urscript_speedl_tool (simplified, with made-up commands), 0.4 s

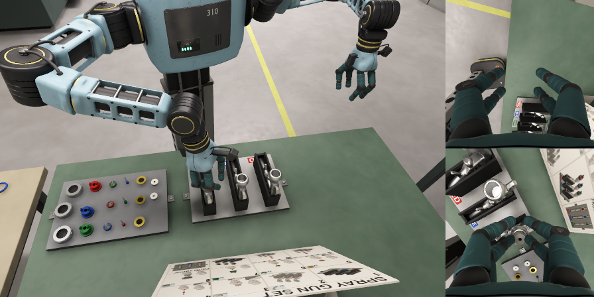R -22 565 367, 23 97 -7, -32 0 -95, 11, tips 18 -14 131, 19 14 131, -19 16 131, -19 -16 132. L 408 500 665, 2 100 -9, 31 -9 -95, 49, tips 19 33 131, 19 -33 131, -19 -33 131, -19 33 131. Base. Camera 715, 1 77 64, 100 -1 0

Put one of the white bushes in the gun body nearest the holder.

right: speedl(in_tool([0.001, -0.001, 0.011, -0.01, -0.16, 0.00]), a=5)
right: rq_move(229)
right: set_thumb([0.000, 0.000, 0.000])
right: set_index([0.000, 0.000, 0.000])
right: set_middle([0.000, -0.002, -0.002])
right: set_ring([0.000, 0.003, 0.000])
left: speedl(in_tool([0.000, 0.000, 0.000, 0.00, 0.00, 0.00]), a=5)
left: rq_move(142)
left: set_thumb([0.000, 0.000, 0.000])
left: set_index([0.000, 0.000, 0.000])
left: set_middle([0.000, 0.000, 0.000])
left: set_ring([0.000, 0.000, 0.000])
set_base([0.000, 0.000, 0.000])
